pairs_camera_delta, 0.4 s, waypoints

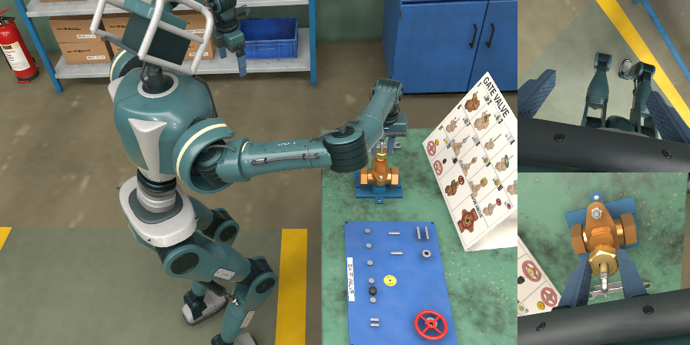R 346 -61 1469, 9 69 72, -99 1 12, 32. L -79 -332 1582, 9 68 72, 53 58 -62, 110. Base. Camera 1196, -9 -68 -72

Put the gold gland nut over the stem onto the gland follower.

R: position x=+0 y=-1 z=+1 grip=+11 | L: position x=+0 y=+0 z=+0 | base forward=+0 left=+0 turn_left=+0.0
